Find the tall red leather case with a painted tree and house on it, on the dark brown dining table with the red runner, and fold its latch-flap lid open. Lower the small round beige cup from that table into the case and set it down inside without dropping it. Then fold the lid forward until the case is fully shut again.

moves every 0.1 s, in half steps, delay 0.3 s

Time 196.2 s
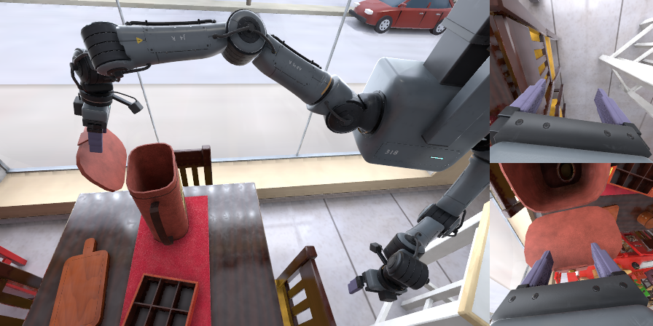C547 R405613365468594491527500404069e502549392 L612698294500600500599500489094e682668344

R498498501501500502497
hold
R500500500500500500497
hold
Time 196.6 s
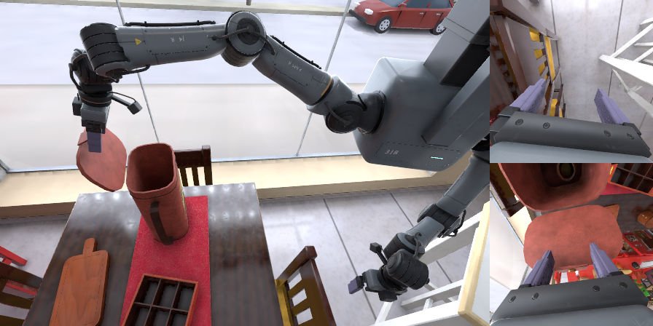C547 R405613365468594491527500404066e502550391 L612698294500600500599500489094e682668344

R500500500500500500497
R500500500
R500500500500500500497
hold
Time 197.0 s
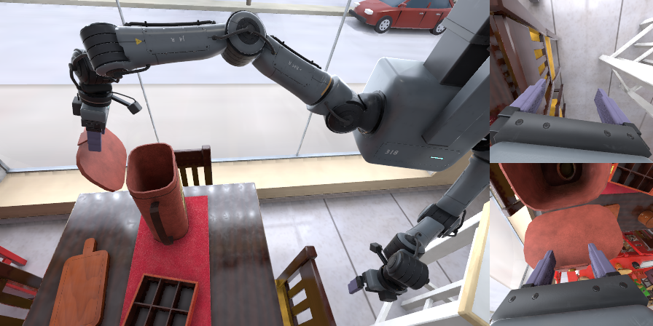C547 R405613365467594491527500404060e502550391 L612698294500600500599500489094e682668344

R500500500500500500497
hold
R502500499500500500497
hold
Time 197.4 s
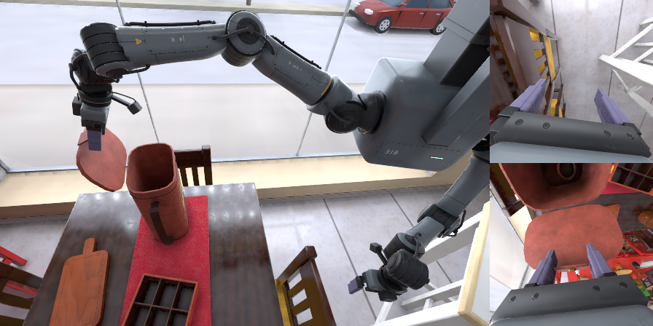C547 R405613365467594491527500404055e502550391 L612698294500600500599500489094e682668344

R512498501499500498500
R529496507501500493500
R552496514503500488500
R575500521504500485500
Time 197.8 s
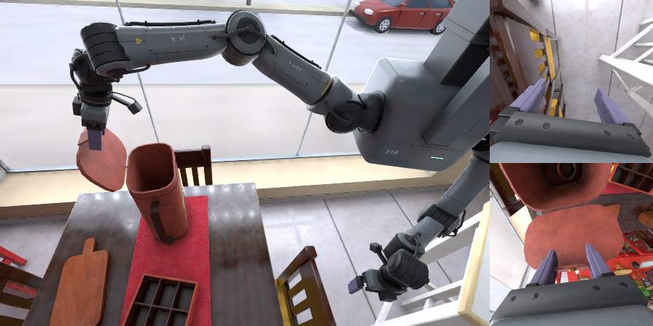C547 R405613365467594491527500404054e502549391 L612698294500600500599500489094e682668344

R589508524503500483500e531468554
R592518525504500481500e529474551
R590530526506498480500e522486545
R587540523506500480500e516496541
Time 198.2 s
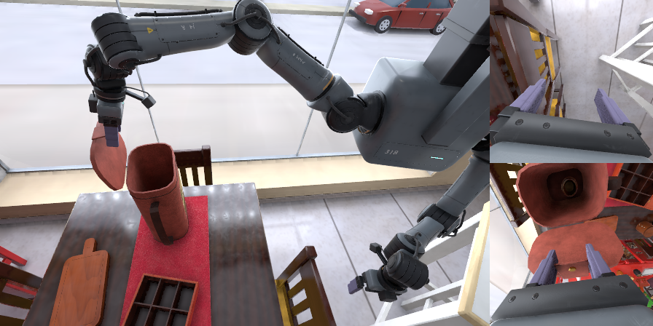C547 R418612369475597493527500404055e506545398 L612698294500600500599500489094e682668344

R580552522504500481500e513504538
R573560520503500483500
R565568517502500486500 L500500500
R553574516503500488500
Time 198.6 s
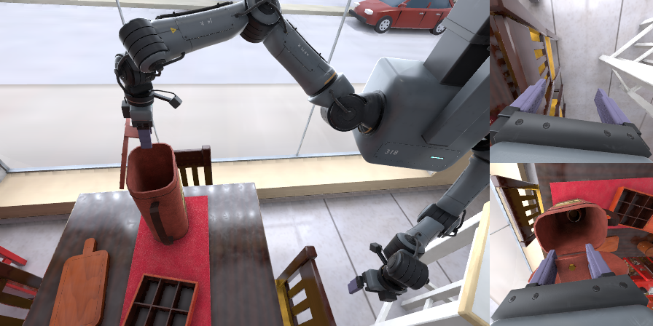C547 R437619374489599497527500404055e511541410 L612698294500600500599500489094e682668344

R542580512502500490500
R533584510501500493500
R522580505
R510568502
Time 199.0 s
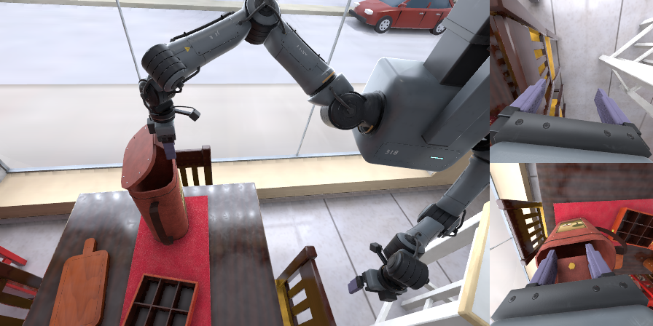C547 R451634378499600500527500404055e513545418 L612698294500600500599500489094e682668344

R503556501
R500546500501500502500
R497538499
R496530500
